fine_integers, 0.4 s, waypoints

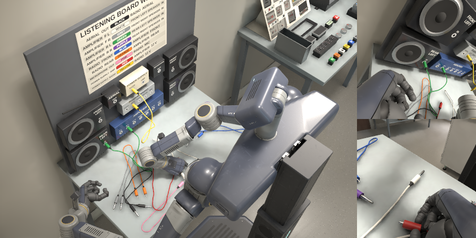R 394 5 -1, 30 -40 -86, -87 -48 -8, 1, tips 17 34 107, 18 58 108, 6 43 74, -10 40 66, -21 39 59. L 433 368 193, -15 -93 -34, -96 6 26, 12, tips 18 -28 107, 17 -67 108, 6 -43 74, -10 -40 66, -22 -39 59. Base. Camera -272 718 1571, 42 -45 -79, -71 -70 2
39432,453,-71,24444,-14775,7204,137,1743,3402,10660,1836,5758,10816,580,4319,7361,-1016,3998,6557,-2146,3881,5933,43293,36796,19329,14899,-13268,7442,1232,1753,-2767,10659,1728,-6659,10760,634,-4339,7422,-987,-4013,6606,-2166,-3875,5910,0,0,0

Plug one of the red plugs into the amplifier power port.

39374,428,-303,24418,-14770,7305,0,1943,5102,9660,2250,3811,9614,663,4314,6817,-1024,4014,6155,-2037,3984,5531,43310,36801,19325,14902,-13264,7436,1241,1759,-2697,10669,1698,-6622,10743,634,-4340,7481,-988,-4016,6622,-2122,-3900,5881,1,4,2
